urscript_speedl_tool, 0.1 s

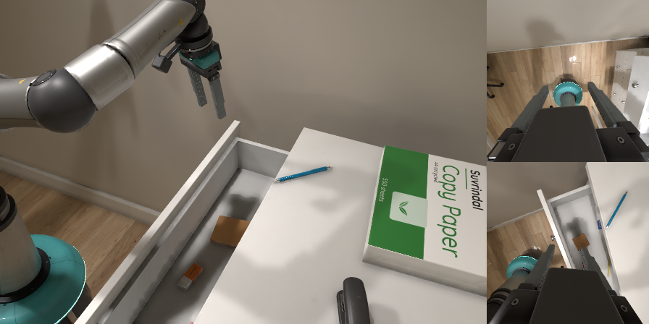R -59 499 755, 16 98 10, 66 -3 -75, 53. L -422 405 1139, 0 100 0, 92 0 -40, 80. Camera 802, 1 65 76, 100 -1 0

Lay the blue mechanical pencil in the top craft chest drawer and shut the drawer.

speedl(in_tool([0.077, 0.127, 0.079, -0.04, 0.11, 0.36]), a=5) # right
rq_move(96) # right
speedl(in_tool([0.000, 0.000, 0.000, 0.00, 0.00, 0.00]), a=5) # left
rq_move(0) # left
